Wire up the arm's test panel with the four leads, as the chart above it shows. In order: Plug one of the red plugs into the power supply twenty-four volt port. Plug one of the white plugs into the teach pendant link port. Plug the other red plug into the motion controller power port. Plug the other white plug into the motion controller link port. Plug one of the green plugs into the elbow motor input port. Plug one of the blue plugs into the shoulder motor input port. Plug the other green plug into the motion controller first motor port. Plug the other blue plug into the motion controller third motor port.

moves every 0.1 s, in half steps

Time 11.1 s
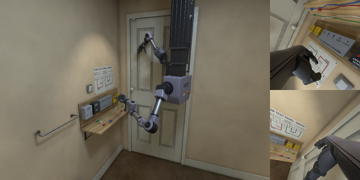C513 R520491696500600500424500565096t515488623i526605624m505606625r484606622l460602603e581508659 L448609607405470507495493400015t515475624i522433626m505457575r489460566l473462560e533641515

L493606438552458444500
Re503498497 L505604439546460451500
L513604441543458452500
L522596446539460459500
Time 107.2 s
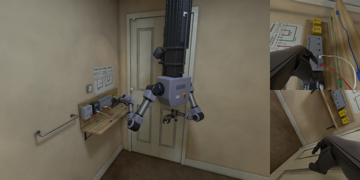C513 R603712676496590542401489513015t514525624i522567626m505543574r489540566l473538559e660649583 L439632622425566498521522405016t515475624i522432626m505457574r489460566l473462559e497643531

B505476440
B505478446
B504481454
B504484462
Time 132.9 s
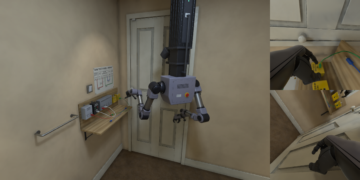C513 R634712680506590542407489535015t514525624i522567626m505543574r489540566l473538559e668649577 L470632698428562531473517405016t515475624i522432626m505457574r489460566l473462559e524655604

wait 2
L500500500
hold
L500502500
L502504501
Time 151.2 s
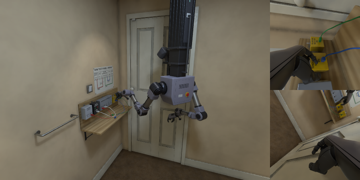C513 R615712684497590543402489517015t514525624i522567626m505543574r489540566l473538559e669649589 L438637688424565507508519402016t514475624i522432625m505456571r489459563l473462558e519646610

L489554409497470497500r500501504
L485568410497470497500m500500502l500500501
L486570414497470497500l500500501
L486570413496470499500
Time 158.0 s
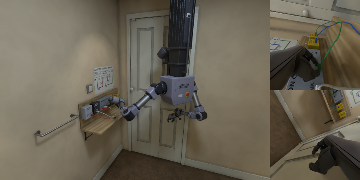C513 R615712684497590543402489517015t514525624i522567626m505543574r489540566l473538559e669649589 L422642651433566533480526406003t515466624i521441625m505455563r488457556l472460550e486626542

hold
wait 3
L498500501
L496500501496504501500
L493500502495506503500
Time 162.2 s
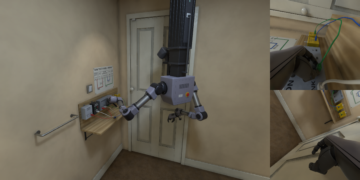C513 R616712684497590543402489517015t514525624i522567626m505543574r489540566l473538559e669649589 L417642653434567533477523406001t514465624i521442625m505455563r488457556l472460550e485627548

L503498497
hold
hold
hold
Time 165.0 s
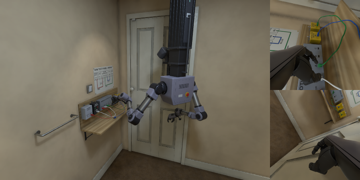C513 R615712684497590543402489517015t514525624i522567626m505543574r489540566l473538559e669649589 L434637643426567498520519404018t515477624i522431626m505457574r489460565l473462559e500643553

L555524462496460499500
L551534469496460501500
L545542476496460501500
L537554482496458499500
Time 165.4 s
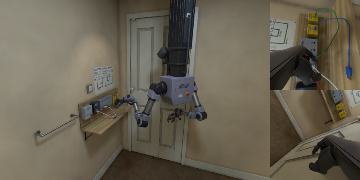C513 R616712684498590543402489517015t514525624i522567626m505543574r489540566l473538559e669649589 L444643635430567477546518413018t515477624i522431626m505457574r489460566l473462559e521656565

L527562487496458499500
L511572497496460501500
L499578504496464501500
L489570509498470499500
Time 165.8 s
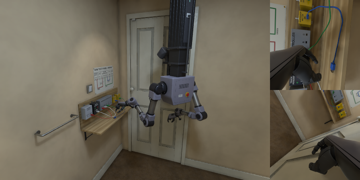C513 R616712684498590543402489517015t514525624i522567626m505543574r489540566l473538559e669649589 L448657633439567457568516429018t515477624i522431626m505457574r489460566l473462559e534659576

L487554509498480499500
L490530505500490500500
hold
L500502500500500500500
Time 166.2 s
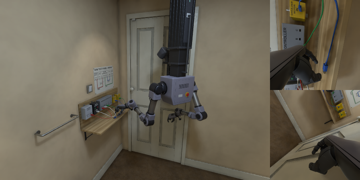C513 R615712684497590543402489517015t514525624i522567626m505543574r489540566l473538559e669649589 L446664634444567451575516436018t515477624i522431626m505457574r489460566l473462559e534659579

hold
hold
L490512499
L482522499
L480528498
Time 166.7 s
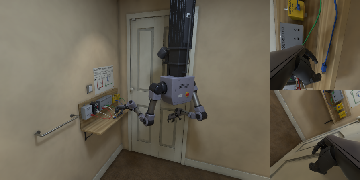C513 R616712684497590543402489517015t514525624i522567626m505543574r489540566l473538559e669649589 L444667634444567451575516436018t515477624i522431626m505457574r489460566l473462559e533659578

L485526500
L489526501
L494520500
hold
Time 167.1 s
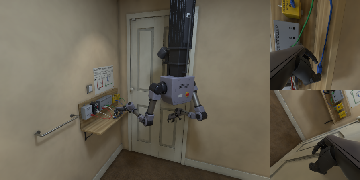C513 R615712684497590543402489517015t514525624i522567626m505543574r489540566l473538559e669649589 L442672634444567451575516436018t515477624i522431626m505457574r489460566l473462559e532659577

L500504500
hold
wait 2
Lt500497500i500503500
Lt500495500i499505500
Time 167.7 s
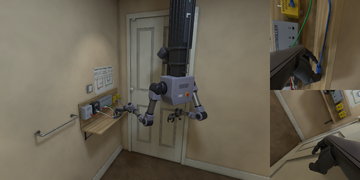C513 R615712684497590543402489517015t514525624i522567626m505543574r489540566l473538559e669649589 L442672634444567451575516436018t515476624i522431626m505457574r489460566l473462559e532659577

hold
Lt500496500i500505500
Lt500496500i500505500
Lt500496500i500505500
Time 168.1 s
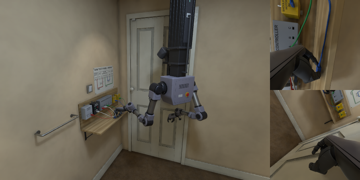C513 R615712684497590543402489517015t514525624i522567626m505543574r489540566l473538559e669649589 L442672634444567451575516436009t515471624i522437626m505457574r489460566l473462559e532659577

Lt500496500i500505500
Lt500496500i500505500
Lt501498499i500504499
Lt501492497i499509496m500500498r500500498l500500498
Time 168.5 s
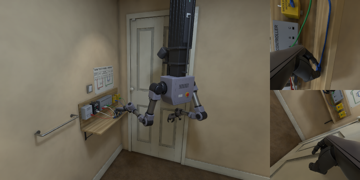C513 R615712684497590543402489517015t514525624i522567626m505543574r489540566l473538559e669649589 L442672634444567451575516436005t515469625i521441626m505457574r489460566l473462559e532659577

Lt502486495i499514494m500500497r500500497
Lt502484495m500500497l500500497
Li499513495m500500497r500500497
Lm500500497r500500497l500500498
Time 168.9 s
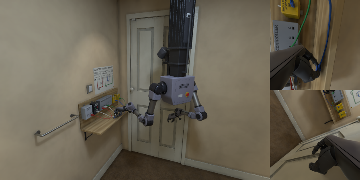C513 R615712684497590543402489517015t514525624i522567626m505543574r489540566l473538559e669649589 L442672634444567451575516436003t513468624i521443625m505457570r489460563l473462556e532659577

Lm500500497l500500498
Lm500500497r500500497l500500498
hold
L501490498500502500500t504485496m500500497r500499497l500499498
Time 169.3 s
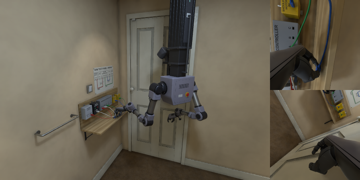C513 R615712684497590543402489517015t514525624i522567626m505543574r489540566l473538559e669649589 L442672634444567451575516436003t513468624i521443625m505457567r489460559l473462554e532659577

L499474498500510500500
L501450498502520501500
L500430500502528499500m500499498r500499499l500499498
L502416507502534499500
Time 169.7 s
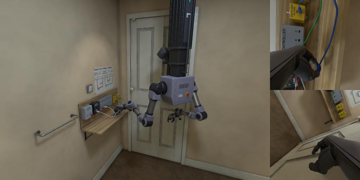C513 R616712684497590543402489517015t514525624i522567626m505543574r489540566l473538559e669649589 L442663634438567459566516427003t513467624i521442625m505456564r488459557l473461552e529659573

L504416516502538501500
L503424524504538501500t505486495m500499499r500499499l500499499
L504430530504538499500
L499440537504538499500
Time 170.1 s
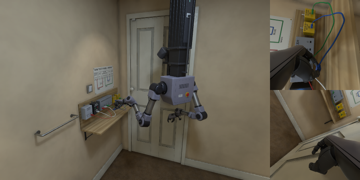C513 R616712684497590543402489517015t514525624i522567626m505543574r489540566l473538559e669649589 L442647639430568479544518412004t514467624i521442625m505455563r488457556l472460551e521656568

L498448543504538501500
L497456547504540501500
L494464550504540499500
L489474553504538499500
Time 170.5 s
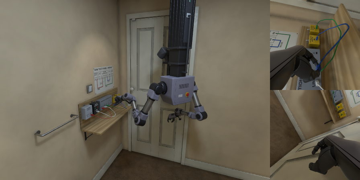C513 R615712684497590543402489517015t514525624i522567626m505543574r489540566l473538559e669649589 L441638649426568500518520404004t514467624i521442625m505455563r488457556l472460551e511652566

L484480556504538499500
L482490555504538499500
L477496556504540499500
L476504553502540499500
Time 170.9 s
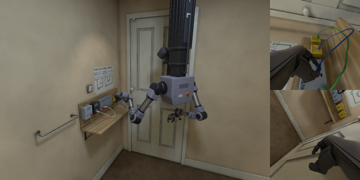C513 R615712684497590543402489517015t514525624i522567626m505543574r489540566l473538559e669649589 L438635662430568522491522403004t514467624i521442625m505455562r488457556l472460551e501646566

L474508553504538499500
L476510545504532499500
L480508532502524499500
L486506519502516501500
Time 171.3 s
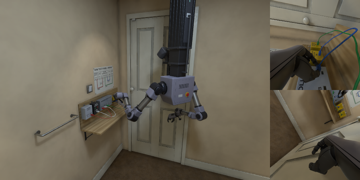C513 R615712684497590543402489517015t514525624i522567626m505543574r489540566l473538559e669649589 L434636672437567538470524408004t514467624i521442625m505455562r488457556l472460551e494641569

L493504508502508501500
hold
hold
hold
hold
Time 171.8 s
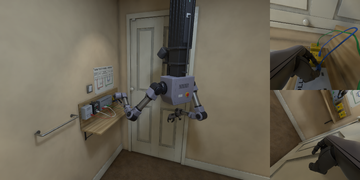C513 R615712684497590543402489517015t514525624i522567626m505543574r489540566l473538559e669649589 L433636673438567541466525409004t514467624i521442625m505455562r488457556l472460551e493640569

L499510502
L499522504501500498500
L498526506
L496522505502502499500
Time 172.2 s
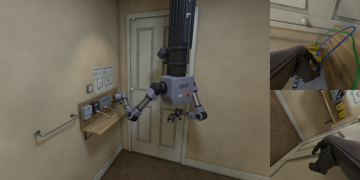C513 R615712684497590543402489517015t514525624i522567626m505543574r489540566l473538559e669649589 L433640674439567541467525409004t514467624i521442625m505455562r488457556l472460551e494641569

L494518507
L492514506
L494506505
hold
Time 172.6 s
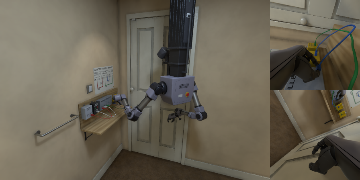C513 R615712684497590543402489517015t514525624i522567626m505543574r489540566l473538559e669649589 L432643675439567542466526410004t514467624i521442625m505455562r488457556l472460551e495642570

hold
hold
Lt505485495
hold
hold
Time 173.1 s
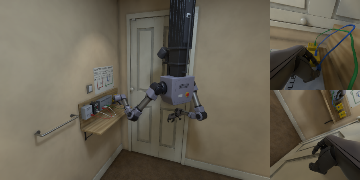C513 R615712684497590543402489517015t514525624i522567626m505543574r489540566l473538559e669649589 L432643675439567542466526410004t515467624i521442625m505455562r488457556l472460551e495642570

hold
L498500501
L493500504
L490500505
